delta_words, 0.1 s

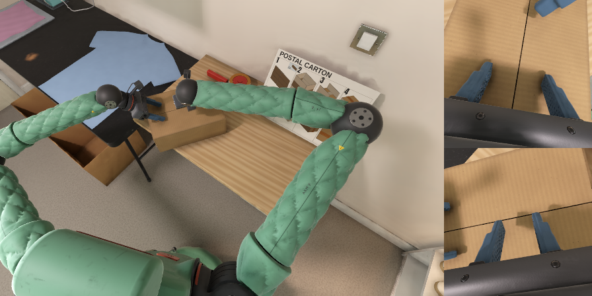R -157 751 640, -17 84 51, 95 0 32, 40. L -282 778 618, 68 70 22, 31 0 -95, 71. Camera 1703, -2 87 49, 100 2 0

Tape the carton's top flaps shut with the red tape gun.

R right 24 up 22 away 39 tipnear 5 ccw 4 tipright 4 open 8 L down 4 tipaway 0
